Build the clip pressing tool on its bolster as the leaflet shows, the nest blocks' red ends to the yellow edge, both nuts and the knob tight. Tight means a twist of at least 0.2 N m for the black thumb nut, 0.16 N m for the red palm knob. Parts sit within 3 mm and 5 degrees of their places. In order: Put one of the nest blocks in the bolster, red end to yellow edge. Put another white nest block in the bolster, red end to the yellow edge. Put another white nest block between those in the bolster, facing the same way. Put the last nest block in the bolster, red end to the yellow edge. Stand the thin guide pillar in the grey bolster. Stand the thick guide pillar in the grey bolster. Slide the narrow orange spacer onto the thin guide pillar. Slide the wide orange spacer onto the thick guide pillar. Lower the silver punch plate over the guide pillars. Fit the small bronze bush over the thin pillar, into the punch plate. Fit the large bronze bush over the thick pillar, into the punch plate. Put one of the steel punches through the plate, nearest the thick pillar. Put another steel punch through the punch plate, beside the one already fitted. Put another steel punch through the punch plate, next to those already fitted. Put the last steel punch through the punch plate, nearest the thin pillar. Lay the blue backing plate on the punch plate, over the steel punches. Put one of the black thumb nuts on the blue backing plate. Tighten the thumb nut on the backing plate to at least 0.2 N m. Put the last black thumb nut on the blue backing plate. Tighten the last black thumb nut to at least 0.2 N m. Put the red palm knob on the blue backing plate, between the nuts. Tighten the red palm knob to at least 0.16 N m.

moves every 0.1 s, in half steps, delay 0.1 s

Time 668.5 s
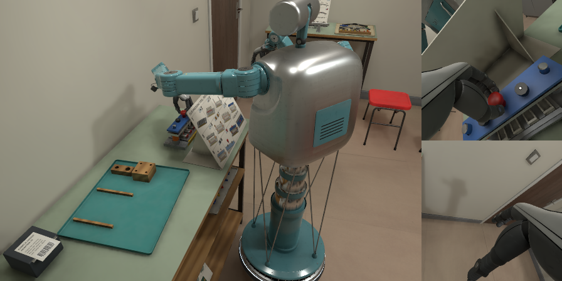C534 R562660669499600500450500586096t515488623i521606624m504606625e623663634 L461686597501600501410500543024t516473624i524434625m506434624e459624544

L500500500500612503500t500491498i499505499
L500500500500600503500t500492498m500502499
L500500500500560503500t500493499i499504499m500501500
hold
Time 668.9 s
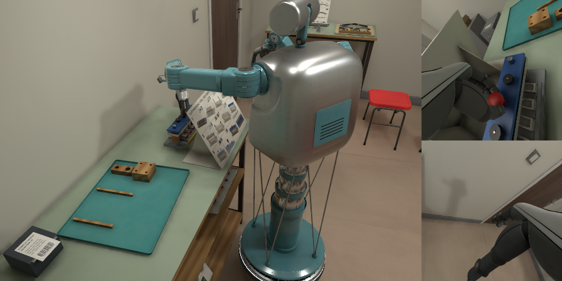C534 R562660669499600500450500586096t515488623i521606624m504606625e623663635 L461686597501600500462500592025t516474624i524434626m506434625e464623554

L497502500t499493499
Lt499494499m500501500
Lt499496499i500502499
L500500500498496501500t500499500i500501500m500501500
